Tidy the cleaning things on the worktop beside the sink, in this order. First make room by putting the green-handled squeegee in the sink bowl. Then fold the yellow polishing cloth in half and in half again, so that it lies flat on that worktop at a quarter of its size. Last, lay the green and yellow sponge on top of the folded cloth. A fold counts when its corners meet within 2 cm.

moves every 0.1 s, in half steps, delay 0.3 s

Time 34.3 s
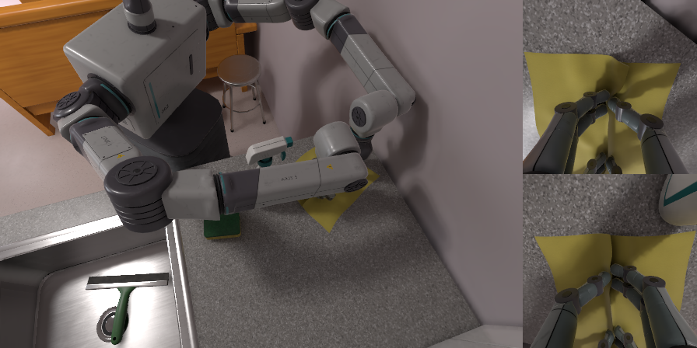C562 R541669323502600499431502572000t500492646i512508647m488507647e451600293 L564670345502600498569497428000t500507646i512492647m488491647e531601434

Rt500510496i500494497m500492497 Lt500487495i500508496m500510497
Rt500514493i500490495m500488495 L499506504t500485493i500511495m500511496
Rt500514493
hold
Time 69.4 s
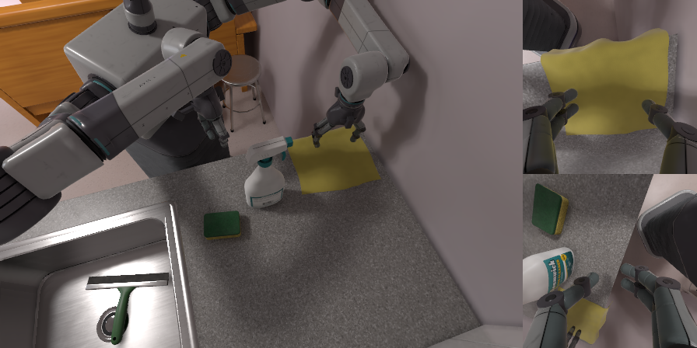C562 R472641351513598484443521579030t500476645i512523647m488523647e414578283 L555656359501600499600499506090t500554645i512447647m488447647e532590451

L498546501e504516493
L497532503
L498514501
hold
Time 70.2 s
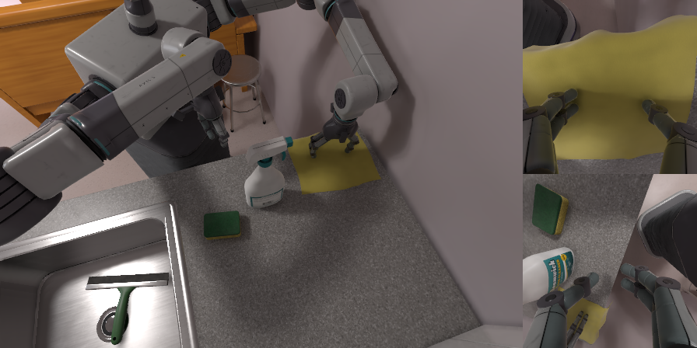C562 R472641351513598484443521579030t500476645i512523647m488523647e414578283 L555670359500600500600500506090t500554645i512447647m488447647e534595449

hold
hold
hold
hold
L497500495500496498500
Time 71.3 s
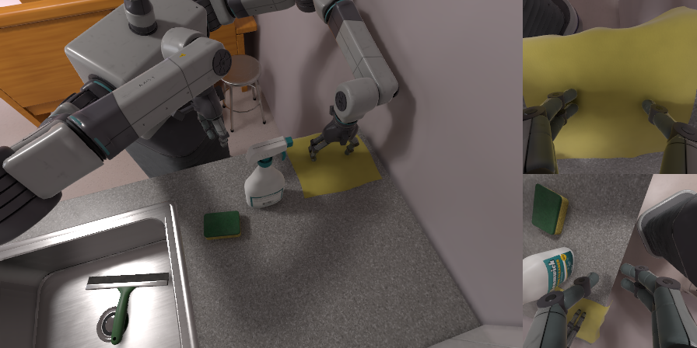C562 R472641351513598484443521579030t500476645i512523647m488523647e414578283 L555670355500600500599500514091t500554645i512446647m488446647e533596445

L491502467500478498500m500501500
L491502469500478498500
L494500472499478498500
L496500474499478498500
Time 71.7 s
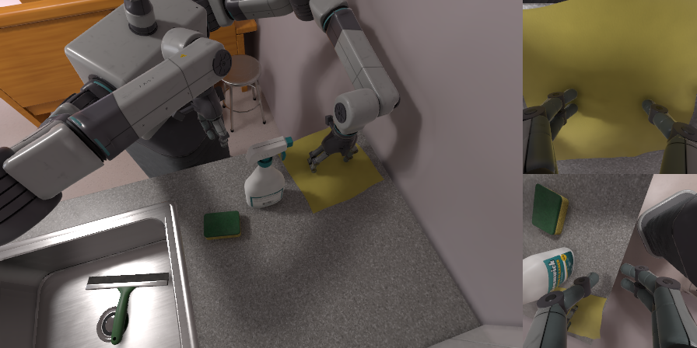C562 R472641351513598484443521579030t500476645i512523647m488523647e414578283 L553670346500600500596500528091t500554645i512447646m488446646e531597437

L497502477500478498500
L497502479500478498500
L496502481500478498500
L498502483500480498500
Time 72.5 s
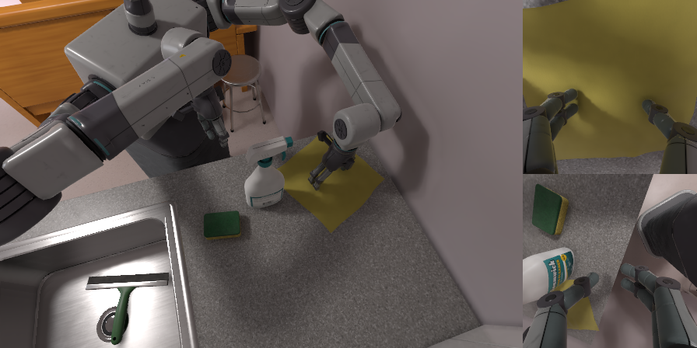C562 R472641351513598484443521579030t500476645i512523647m488523647e414578283 L552670336500600500584500555090t500555645i512447646m488447646e527600427

hold
L500480502
L499462504
L501452506500510498500m500499500
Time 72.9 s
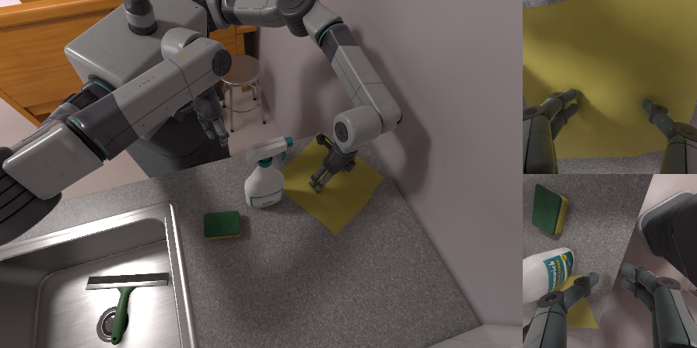C562 R472641351513598484443521579030t500476645i512523647m488523647e414578283 L552670335500600500581500559090t500555645i512447646m488447647e527600426

L502458509500520498500
L502472509500516498500
Lt500499500
L499498504500502500500
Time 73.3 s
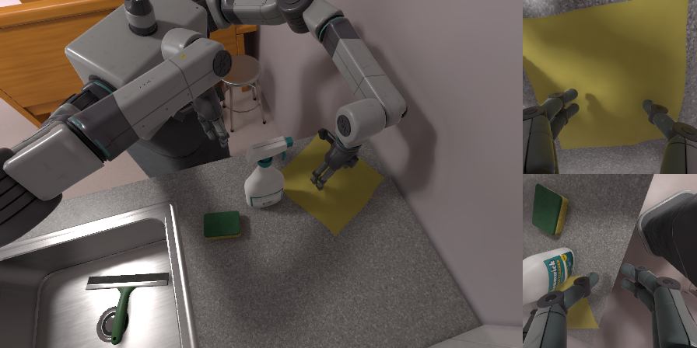C562 R472641351513598484443521579030t500476645i512523647m488523647e414578282 L552664335501600500584499555090t500555645i512447646m488447647e526598426

hold
hold
R520498511t500497500i500502500m500503500 L502492509500516502500t500497500i500503500m500502499
R542500520502498500500t500494500i500506500m500506500 L505486514500530502500t500492500i500509500m500507499
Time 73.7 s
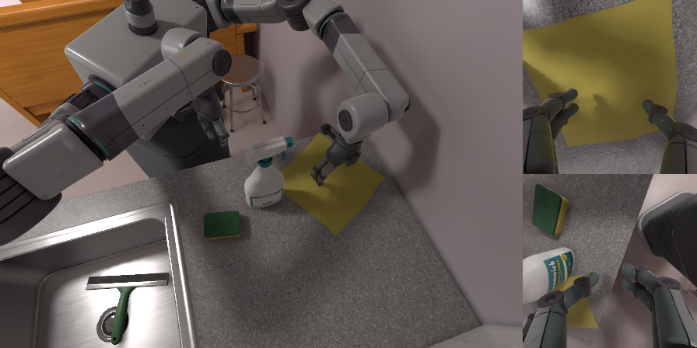C562 R472641351513598484443521579030t500476645i512523647m488523647e414578282 L553661336501600500587499550090t500554645i512447646m488447647e526596427

R561502527503496503500 L510486517500538502500t500488500i500512500m500511500
R567504528505496505500 L510490517500540500500i500512500m500513500
R570502525505496503500 L509492514500540500500t500493500i500512500m500513500
R569502523503496503500 L505492514500538500500t500496500i500512500m500512500
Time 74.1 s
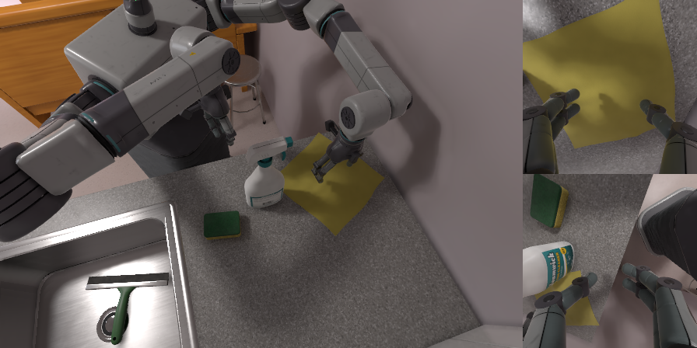C562 R480642354512598485441519579039t500471646i512527647m488527647e421577285 L554660338500600500594500534077t500547645i512454646m488453646e527596428

R569502521503496503500 L505490514500538500500t500496500i500510500m500511500
R572504517505496503500e551508527 L506490516500540500500t500492500i500505500m500505500
R574506509506496501500 L508490516500540500500i500501500m500501500
R573504503506494501500 L509492514500538500500t500496500i500503500m500503500
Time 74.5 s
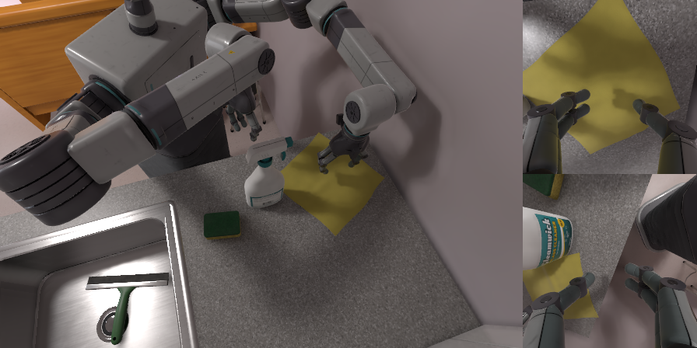C562 R494643359509599488438515577042t500470646i512529647m488529647e433578291 L556659340500600500600500507056t500540645i512468647m488467647e528596431

R573506495505494503500 L507492514498538500500i500502500m500502500
R573506489505496503500 L507492514499540498500t500499500i500501500m500501500
R567508479503496503500 L507492514500540498500t500493499i500504499m500504499
R564508472503496503500 L507490514500540500500t500498500i500500501m500501500
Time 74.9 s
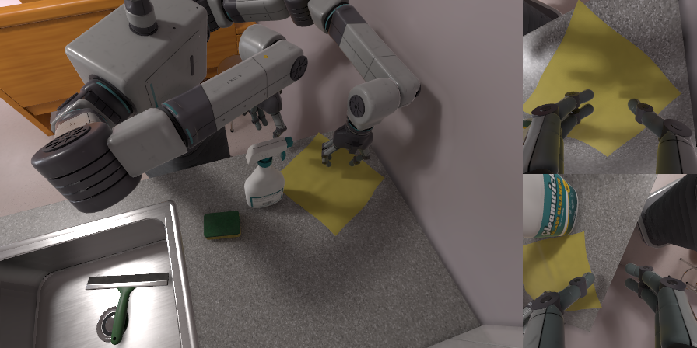C562 R510644359506600493435509576042t500470646i512529647m488529647e442581295 L558657343500600500598500479047t500534645i512471647m488470647e529596433

R563508461503496503500 L507490514500538500500t500498500i500502500m500502500
R561508459503496503500 L507490514500538500500i500498500m500499500
R556510454504496501500 L507492514500538500500t500499500m500499500
R549512450504496501500 L507492514500536500500i500499500
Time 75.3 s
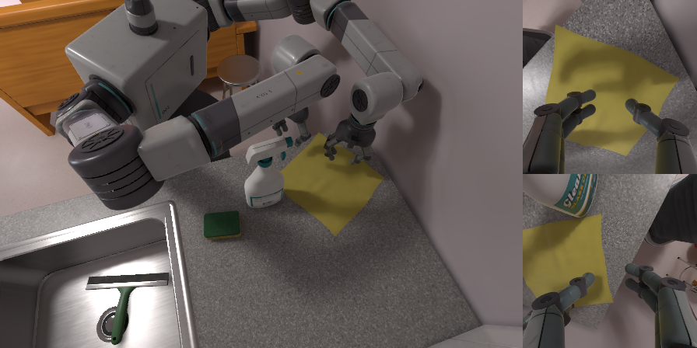C562 R524646354503600496433505574042t500470646i512529647m488529647e448586298 L560656345500600499588499452042t500531645i512472647m488472646e530597436

R541514442504496501500e513522499 L504492511500530498500
R532516436 L503494507500522498500
R520516433500500500500 L499494504
R510520432 L497500503
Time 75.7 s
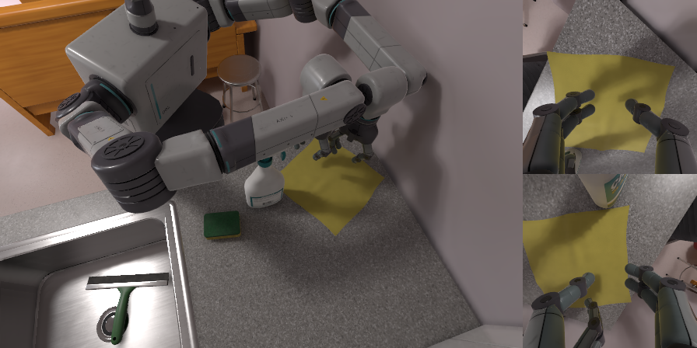C562 R535649343501600499431501572042t500470646i512529647m488529647e452591298 L562655348500600499573499432042t500530645i512471646m488471646e531596438

R507516438 L500498502500500500500
R505512452
R502506474
hold
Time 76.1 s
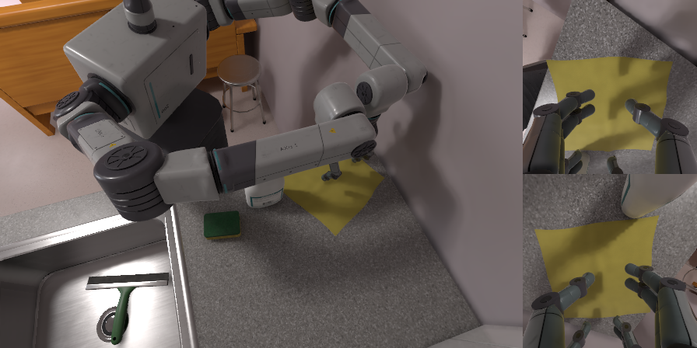C562 R538654329501600499431501572042t500470646i512529647m488529647e450594295 L562655348501600500570499428042t500530645i512471647m488471646e531596438

hold
hold
R496518499500496500500 L495518503500498500500
R497540497500494500500 L491540502500496500500
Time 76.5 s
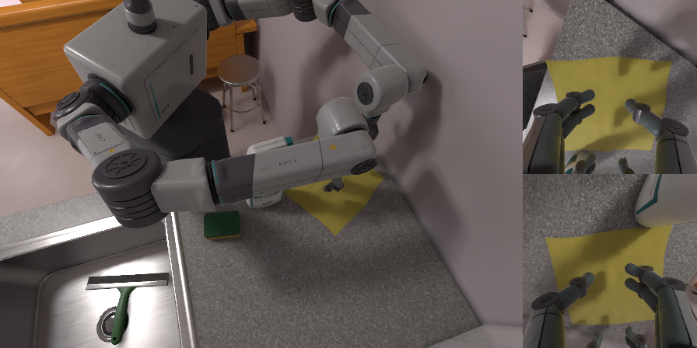C562 R539655326501600499431501572042t500470646i512529647m488529647e449595294 L562655348501600500570499428042t500530645i512471647m488471646e531596438

R497558497500494500500 L491558502500494502500
R497556497500494500500 L494556501
R496546499 L496546501500498500500
R496532501 L496532501
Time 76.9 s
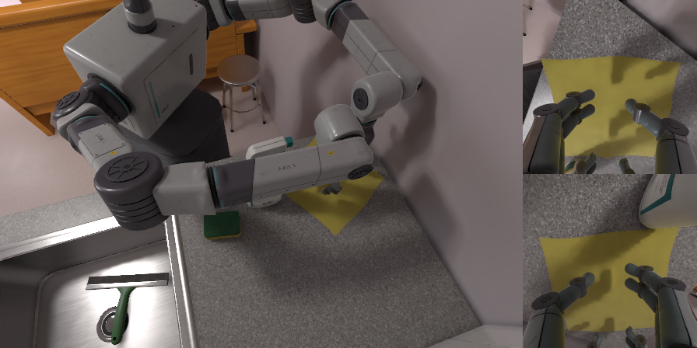C562 R539662325501600499429501570042t500470646i512529647m488529647e450598292 L561662348500600500571499430042t500530645i512471647m488471646e532599438

R497516503 L498516501
L497504503
hold
hold
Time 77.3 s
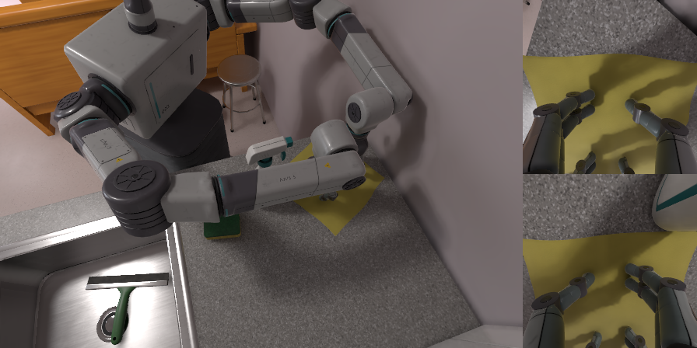C562 R538670325501600499427501569041t500470646i512529647m488529647e450601291 L560670348500600500572500431042t500530645i512471646m488471646e533602438

Li500499500
hold
L500500502
R498502501i500501500m500501500 L500502502
R498504501 L500504502i500499501
Lm500500501
R500504500
Ri500502501m500502501 Li500498501
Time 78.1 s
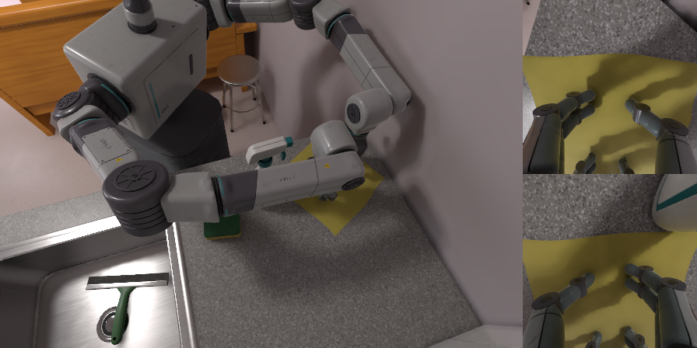C562 R538670325501600500427501569041t500470646i512528646m488528646e450602291 L560670348500600500572500431042t500530645i512472646m488471646e533603438

hold
hold
Rt500505500i500496501m500496501 Lt500496500i500504500m500505500
R500504500498502500500m500496500 L502506500499500498500i500505500
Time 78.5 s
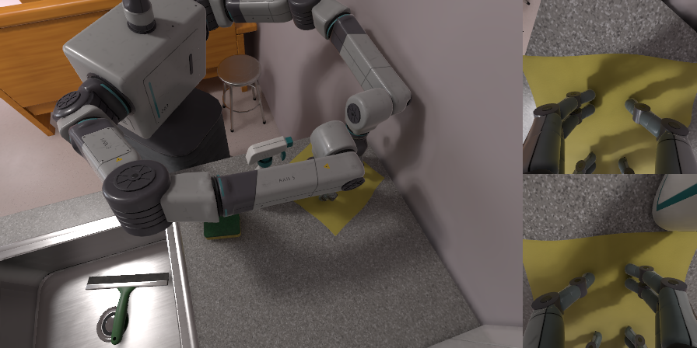C562 R538670325501600500427501569042t500470646i512529646m488529646e450602292 L560670348500600500572500431042t500530645i512472646m488471647e533603438

R503504497t500505500i500495500m500495500 L504506499t500496500m500505500
R505504495t500505500i500495500m500495500 L505504497t500496500i500505500m500505500
R505504495t500505500i500495500m500495500 L505504497499500498500t500496500i500504500m500504500
R503504495498500500500t500505500i500496500m500495500 L505506497t500496500i500504500m500504500
R503504495t500505500i500496500m500496500 L505506497t500496500i500504500m500504500
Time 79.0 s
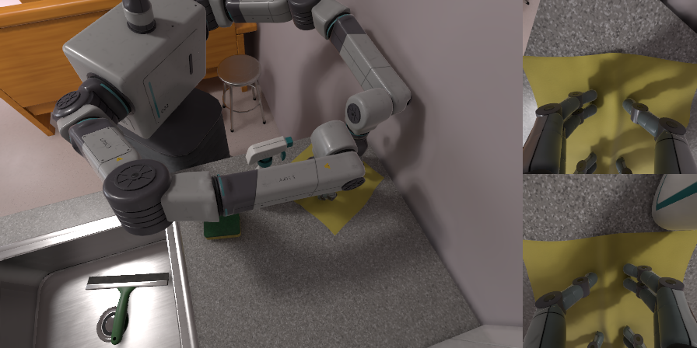C562 R539670324501600500428501569033t500475645i512525646m488525646e451602292 L561670348500600500572499431034t500526645i512475646m488475646e533603437

R503504495t500505500i500496500m500496500 L505504497t500496500m500504500
R503506495t500505500i500496501m500496501 L505504495t500496501i500504501m500504501
R503506495t500505500i500497501 L505504495t500496501m500503501
R503504495498500500500t500505500i500497501m500497501 L505506497t500496501i500504501m500504501
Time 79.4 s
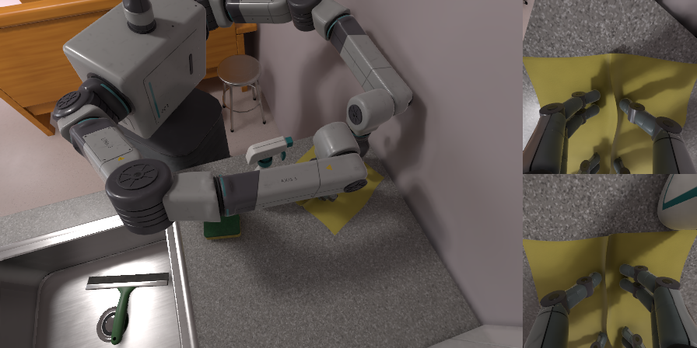C562 R540670324501600499428501569022t500481645i512521646m488520646e451602292 L562670347501600499572499431025t500521645i512480646m488479646e532603436

R503506495t500505500i500496500m500496500 L505506497499500498500t500495500i500504500m500504500
R503506495t500505500i500496500m500496500 L505506497t500495500i500505500m500505500
R503506495498500500500t500505500i500496500m500496500 L505506497t500495500i500504500m500505500
R503506497t500505500i500496501m500496501 L502506499498500500500t500495500i500504500
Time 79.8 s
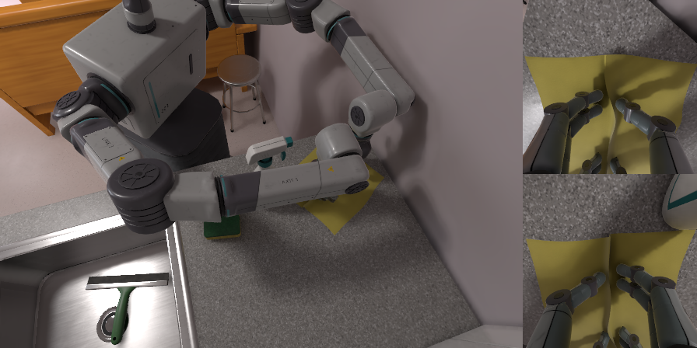C562 R541670323501600499428501569012t500487645i512516646m488516646e452602293 L563670346501600499572498431015t500516646i512483646m488484646e532604435

Rt500505500 Lt500495500i500504500m500504500
Rt500505500i500496501m500496501 L500506502t500495500i500504500m500504500
Ri500494500m500495500 Lt500499499i500504500m500505500
Rt500502499m500494500 Li500505500m500505500
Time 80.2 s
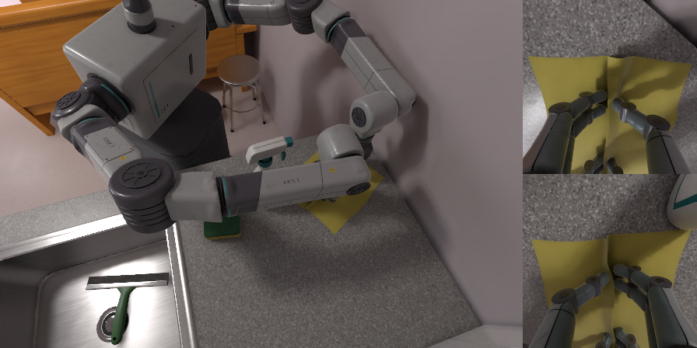C562 R542670322501600499428502569004t500491646i512513647m488512646e452602293 L564670345502600498572497431006t500510646i512488646m488487646e532604435

R500506498t500507497i500495498m500495498 Lt500500499i500505500m500505500
Rt500513494i500492496m500492496 Li500505500m500505500
R498506500t500518492i500490495m500489495 Lt500499500i500501500m500505500
Rt500517492i500490496 Lm500506500
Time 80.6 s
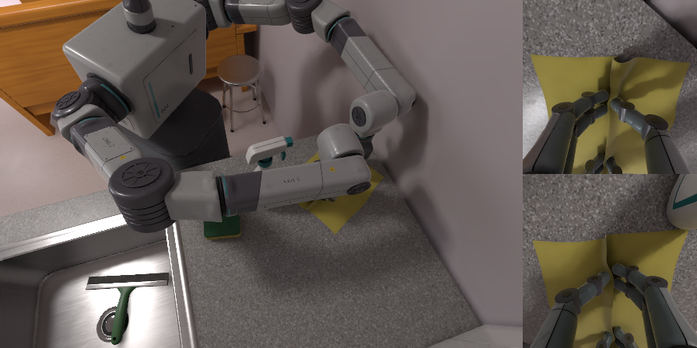C562 R542669322501600499428502569002t500491647i512510648m488510648e452602293 L564670345502600498572497431003t500511646i512491647m488491647e532604435

R496506501 Lt500498499i500501499m500502499
Lt500492497i500506498m500505498
Lt500487495i500509497m500508496
Lt500485493i500512495m500511495
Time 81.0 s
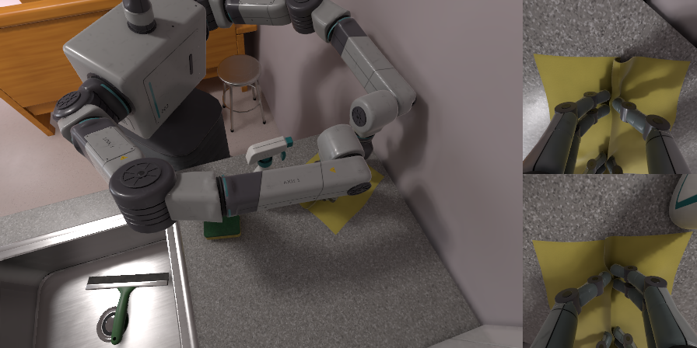C562 R542670322501600498428502569000t500493646i512509646m488510647e452602293 L564670345502600498572497431002t500512646i512492647m488494647e532604435

hold
hold
R498498501 L499498504m500508496
R498490501 L499490504
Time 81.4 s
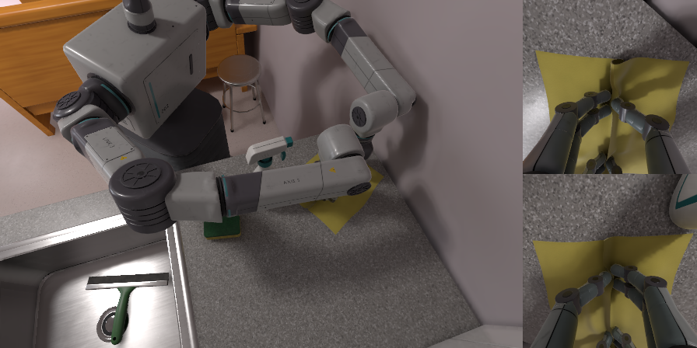C562 R542670322501600498428502569000t500494646i512509646m488510647e452602293 L564670344502600498572497431000t500510645i512493646m488496646e532604435

R498478501 L500478502
R496470501 L498470501
R496476501 L495476503
hold
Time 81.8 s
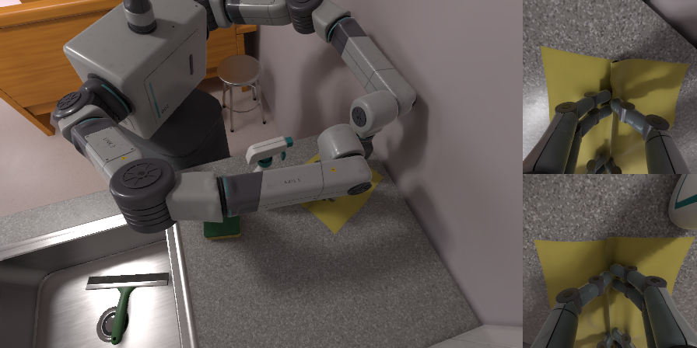C562 R542669322501600498428502569000t500495646i512509646m488509647e452602293 L564669345502600498572497431000t500509645i512494646m488496646e532603435

hold
hold
hold
hold
